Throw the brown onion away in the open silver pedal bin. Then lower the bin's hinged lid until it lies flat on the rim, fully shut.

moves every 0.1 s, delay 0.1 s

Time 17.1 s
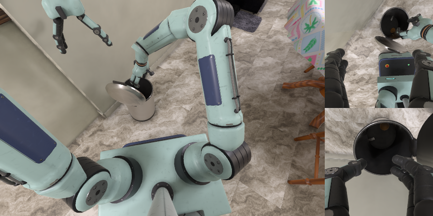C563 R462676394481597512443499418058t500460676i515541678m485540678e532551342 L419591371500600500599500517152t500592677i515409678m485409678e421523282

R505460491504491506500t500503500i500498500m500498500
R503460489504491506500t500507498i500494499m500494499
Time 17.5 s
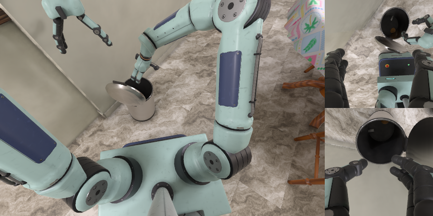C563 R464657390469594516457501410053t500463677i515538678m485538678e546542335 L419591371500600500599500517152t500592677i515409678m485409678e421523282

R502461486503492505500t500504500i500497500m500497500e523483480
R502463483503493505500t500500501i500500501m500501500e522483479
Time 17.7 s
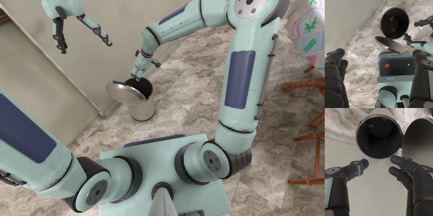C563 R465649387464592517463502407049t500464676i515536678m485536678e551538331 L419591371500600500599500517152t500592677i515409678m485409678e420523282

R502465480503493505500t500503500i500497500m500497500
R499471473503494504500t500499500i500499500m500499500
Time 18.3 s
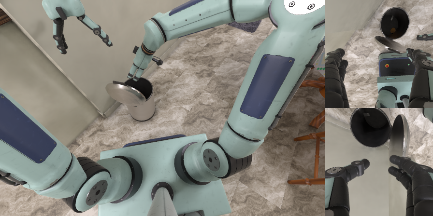C563 R463631371454587517474506404045t500467676i515534678m485535678e561529317 L419592371500600500599500517152t500592677i515409678m485409678e420523282

R482494474500499501500t500503500i500497500m500497500
R485496478t500499500i500499500m500499500
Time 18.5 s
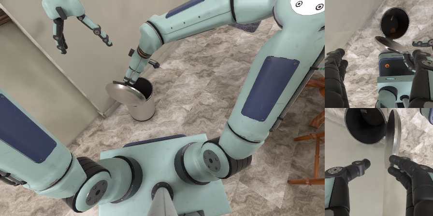C563 R459629365453587517476507403043t500468676i515533678m485534678e560527314 L419592371500600500599500517152t500592677i515409678m485409678e420523282

R488498483t500501500m500499500
R491500488500499500500t500498500i500499500m500498500
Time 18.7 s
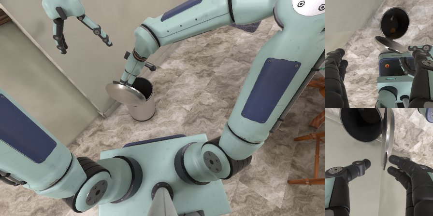C563 R456628361453586517477507403040t500469676i515532678m485532678e558526312 L419592371500600500599500517152t500592677i515409678m485409678e421523282

R494501492
R497501496t500499500m500499500
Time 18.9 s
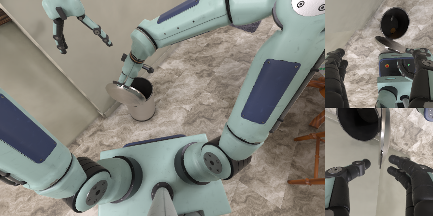C563 R454628358453586517477506403041t500469676i515532678m485532678e557526312 L419592371500600500599500517152t500592677i515409678m485409678e421523282

hold
hold
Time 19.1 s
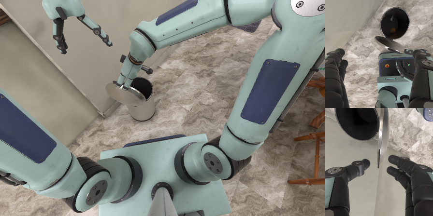C563 R453628356453586517477507403040t500468676i515531678m485531678e556526312 L419592371500600500599500517152t500592677i515409678m485409678e421523282

hold
R499501500t500501500m500499500
R498503501t500504499i500497499m500497499
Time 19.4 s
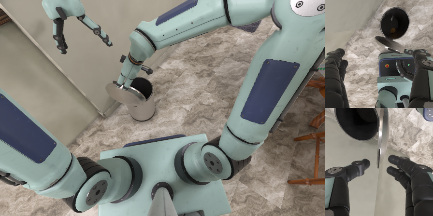C563 R453628356453586517477507403040t500468676i515531678m485531678e556526312 L419592371500600500599500517152t500592677i515409678m485409678e420523282

R496505501t500500501i500501500m500500501
R495507501t500504499i500497499m500497499
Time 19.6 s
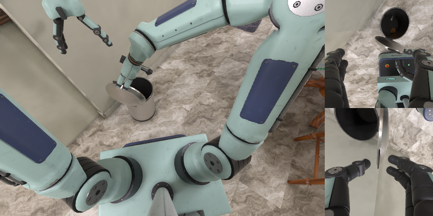C563 R452629356453586517477507403037t500470676i515530677m485529678e556526312 L419592371500600500599500517152t500592677i515409678m485409678e420523282

R494510502t500500501i500500501m500500501
R493512502t500504500i500496501m500496500
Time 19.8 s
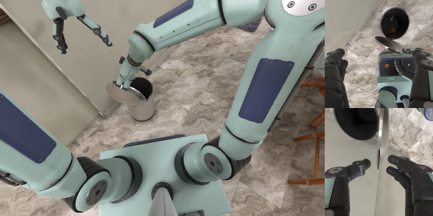C563 R451631357452586517477507403036t500470676i515529677m485529678e555526313 L419592371500600500599500517152t500592677i515409678m485409678e420523282

R493512502
R493512502i500499500m500498500
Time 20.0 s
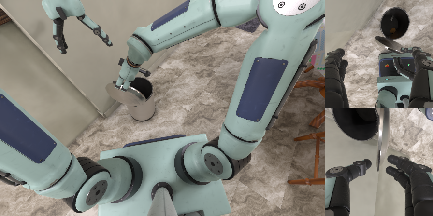C563 R450633357453586517477506403035t500471677i515529678m485528678e553527315 L419592371500600500599500517152t500592677i515409678m485409678e420523282

R494511502t500508497i500494498m500493498
R495509502t500502500i500497500m500497500
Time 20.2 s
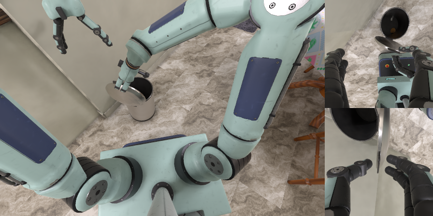C563 R448636358453586517477506403031t500473676i515527678m485526678e550528316 L419592371500600500599500517152t500592677i515409678m485409678e420523282

R496506501t500502500i500497500m500498500
R498504501t500498502i500501501m500501501
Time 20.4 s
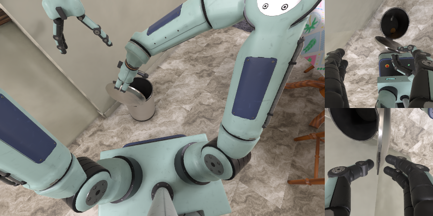C563 R447637358453586517477506403024t500477675i515524677m485523677e549529317 L419592371500600500599500517152t500592677i515409678m485409678e421523282

R499502501i500499500
hold
